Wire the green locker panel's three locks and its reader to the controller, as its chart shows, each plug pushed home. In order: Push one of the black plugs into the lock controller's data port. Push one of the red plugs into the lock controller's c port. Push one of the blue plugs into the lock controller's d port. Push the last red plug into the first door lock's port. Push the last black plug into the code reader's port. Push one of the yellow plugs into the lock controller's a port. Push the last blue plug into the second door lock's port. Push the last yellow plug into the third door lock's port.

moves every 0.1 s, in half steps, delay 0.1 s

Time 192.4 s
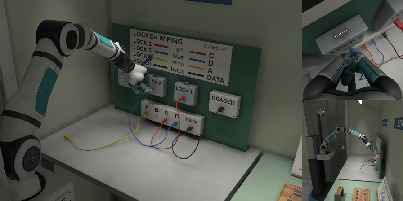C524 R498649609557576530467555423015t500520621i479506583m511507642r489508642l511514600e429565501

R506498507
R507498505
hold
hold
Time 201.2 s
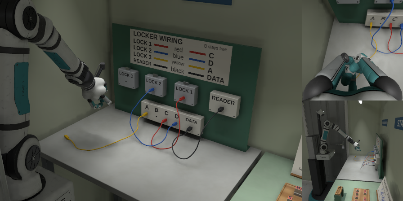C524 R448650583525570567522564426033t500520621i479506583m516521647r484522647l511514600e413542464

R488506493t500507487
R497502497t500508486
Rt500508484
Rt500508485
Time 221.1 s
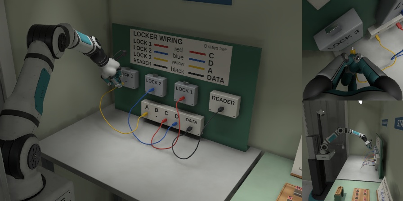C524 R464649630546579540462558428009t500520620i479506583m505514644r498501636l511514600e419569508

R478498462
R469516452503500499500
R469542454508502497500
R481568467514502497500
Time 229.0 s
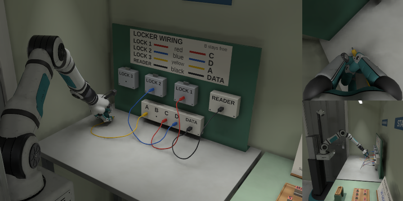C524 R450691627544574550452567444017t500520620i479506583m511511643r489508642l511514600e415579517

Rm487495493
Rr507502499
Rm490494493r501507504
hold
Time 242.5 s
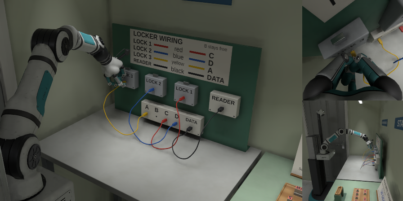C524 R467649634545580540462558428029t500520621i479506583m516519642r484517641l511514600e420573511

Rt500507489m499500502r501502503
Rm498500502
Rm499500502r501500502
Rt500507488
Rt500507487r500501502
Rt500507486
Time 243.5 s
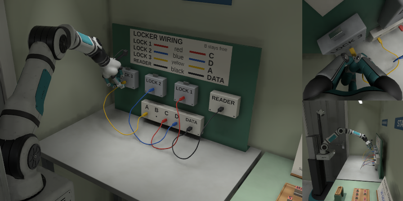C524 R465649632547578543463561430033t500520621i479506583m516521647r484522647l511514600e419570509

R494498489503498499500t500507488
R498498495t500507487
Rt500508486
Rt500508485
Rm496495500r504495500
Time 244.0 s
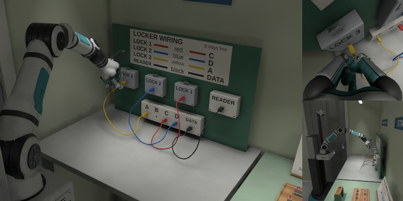C524 R464649630547577544464562430033t500520620i479506583m516521647r484522647l511514600e418568507

Rt500507489
Rr504495500
Rm496495500r504495500
Rt500507488m496495500r504495500
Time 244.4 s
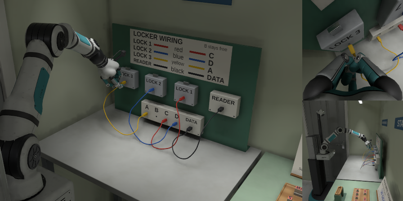C524 R464649630547577544464562430025t500520621i479506583m512517647r488517647l511514600e418568507

Rt500507487m496495500r504495500
Rt500508486m496495500r504495500
Rm496494499r504495500
Rt500507489m495494498
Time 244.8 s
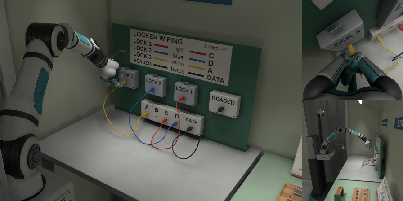C524 R464649630547577544464562430019t500520620i479506583m510513648r490513648l511514600e418568507

Rm493493497r505494498
Rm493493496r506494497
Rm493494496r506495497
Rt500507487m494496496r507497497
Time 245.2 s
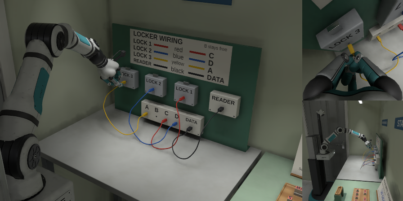C524 R463649630547577544464562430015t500520622i479506583m508509648r490510649l511514600e418568507

Rt500507486m494497497
R506496500
R510494502
R511494504
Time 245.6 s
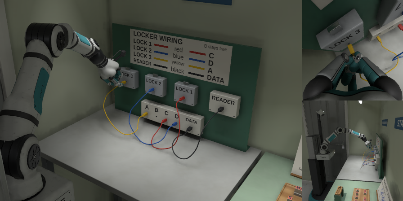C524 R464649630547577544464562430015t500520620i479506583m508510648r491510649l511514600e418568507

R512496509
R511496511
R511496511
R512494509t500508486m495493496r506494496
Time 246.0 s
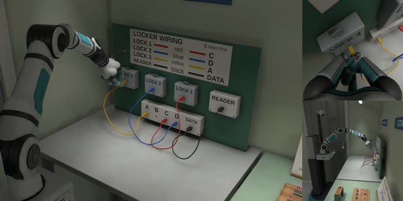C524 R465649631547577543464561430018t500519621i479506583m508514649r491513650l511514600e419569508

Rt500508484m495491495r506492496
Rt500508485
Rt500507489
Rm495492496
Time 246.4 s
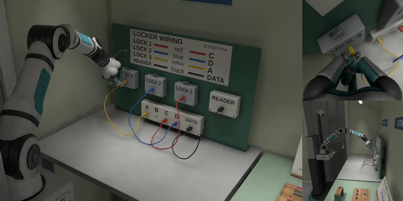C524 R465649632547577543464561430018t500520620i479506583m508513648r491513650l511514600e419570509

hold
hold
R500498494
R493498484
R494496487
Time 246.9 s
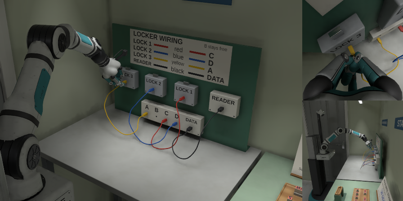C524 R465649631547577544464562430014t500520621i479506584m509509648r491509649l511514600e419568507

Rt500507489m494498498r506498498
Rm494501498
hold
Rm494501498
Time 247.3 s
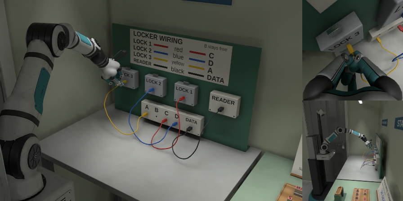C524 R465649630547577544464562430012t500520621i479506584m509506647r491508649l511514600e419568507

Rt500507487m504505500r496505500
Rt500507486r496505501
Rm504505500
Rt500507489m503506500r497505500
Rm502506500r498506500
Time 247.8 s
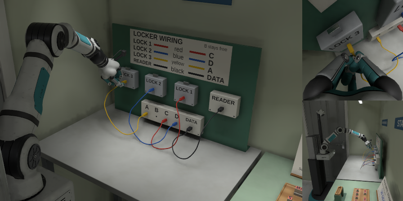C524 R464648630547576544464562430019t500520620i479506584m512511647r488512649l511514600e418567507

Rm501507500r498506500
Rt500507488m502507500r498506500
Rt500507487r497506499
Rt500508486r497505499
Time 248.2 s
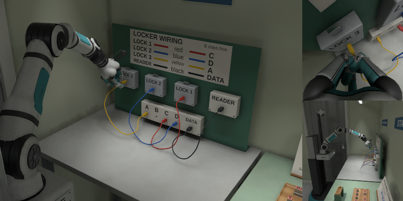C524 R464649630547577544464562430028t500520621i479506584m514519646r486519649l511514600e418568507

Rt500508484r498503498
Rt500508485r500501499
Rt500507489
hold
R500492496
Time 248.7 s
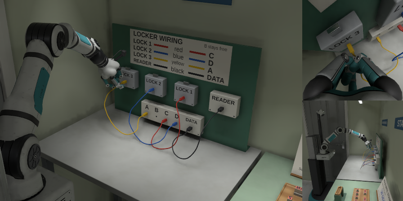C524 R464649630547577544464562430033t500520621i479506584m516521647r484522647l511514600e418568507

R495476492t500507488
R488460487t500507487
R479450477t500508486
R468452462
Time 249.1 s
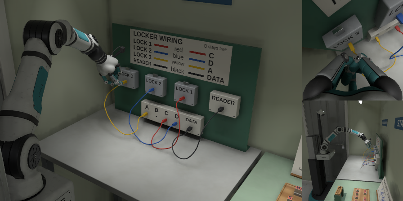C524 R462643628547576544464562430032t500520621i479506584m516521647r484522647l511514600e418565505

R454458441498502499500t500507489
R448464424
R445462416
R445460416
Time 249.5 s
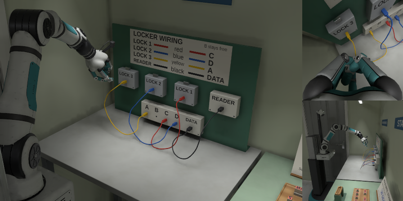C524 R450633612548576544464562430033t500520621i479506584m516521647r485522647l511514600e412552489

R446460423t500507487
R453466434499500502500t500508486
R465474452
R478482468500500500500t500507489
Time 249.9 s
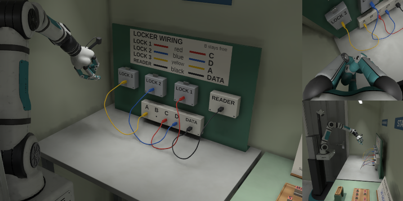C524 R440626599547576544464562430033t500520620i479506584m516521647r485522647l511514600e409546477

R491492484
R498496495
hold
Rt500507487
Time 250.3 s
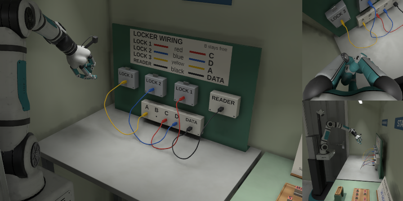C524 R438625597547576544464562430033t500520621i479506584m516521647r485522647l511514600e408545472

R497496492t500489509i516496544m495494500r505493499l491490530
R485488477t500457527i539488562m497497500r503496500l473484543
R476480463t500458523i542488556m500501500r500499500l470485537
R469476454t500471509i538489538m504505500r496505500l468488521
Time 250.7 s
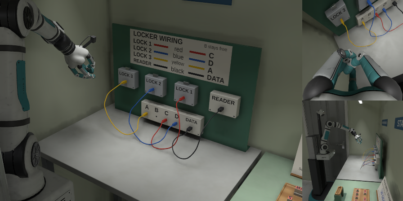C524 R435623593548576544464562430024t500484646i495503628m513518647r487518647l491497640e407543468

R466476450t500484501i529488518m506508500r494508500l479493507
R465476448t500487500i523492506m507509500r493509500l483492504
R467476446t500488500i520493504m507510500r493510500l486493502
R471478452t500488499i518494502m507510500r493510500l487495500
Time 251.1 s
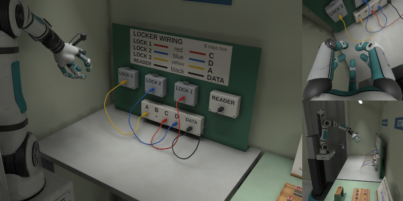C524 R428619584548576544464563431049t500467647i527491645m519526647r481526647l470491646e406541460

R480484464t500489500i514495501m507510500r493510500l488496500
R493492480t500488500i512496500m507510500r493510500l488496500
Rt500489500i512496500m507509500r493510500l489496500
Rt500489500i512496500m507509500r493510500l489496500
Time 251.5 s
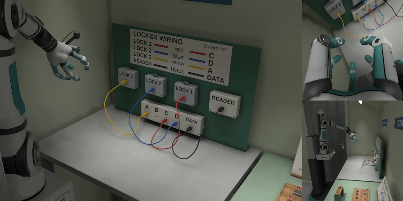C524 R425616577548576544464562430081t500451647i546485647m528539647r472539647l454485647e406540452

Rt500489500i512496500m507510500r493510500l489496500
R501498498t500489500i511497500m507510500r493510500l489496500
Rt500489500i511497500m507510500r493509500l488496500
Rt500489500i511497500m507510500r493509500l488496500
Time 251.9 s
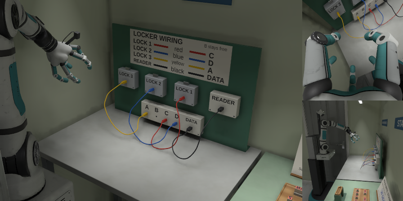C524 R425616577547576544464562430106t500439647i558481647m536549647r464549647l443481647e406540452

Rt500489500i511496500m507509500r493509500l489496500
Rt500488500i511496500m507509500r493510500l489496500
Rt500489500i511496500m507509500r493510500l489496500
Rt500489500i511496500m507509500r493509500l489497500
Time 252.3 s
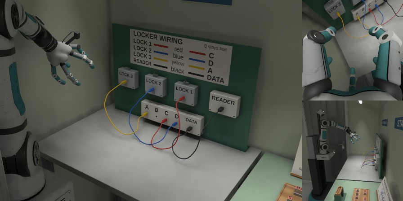C524 R425616577547576544464562430138t500423647i573476647m545562647r455562647l427476647e406540452

Rt500491500i511497499m507509499r493509499l489497499
Rt500491500i509497500m505508500r495507500l491497500
Rm503505500r497505500
Ri502499500
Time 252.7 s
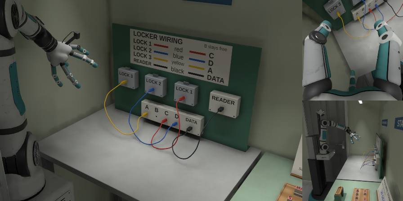C524 R425616577547576544464562430158t500411647i586472647m553573647r447573647l414472647e406540452

hold
hold
hold
hold
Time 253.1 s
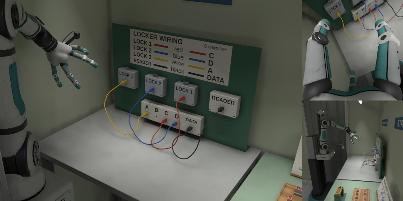C524 R425616577547576544464562430158t500410647i585472647m553573647r447573647l414472647e406540452

hold
hold
hold
hold
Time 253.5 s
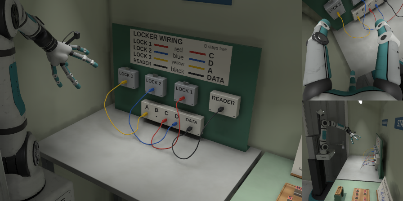C524 R425616577547576544464562430158t500410647i585472647m553573647r447573647l414472647e406540452

done
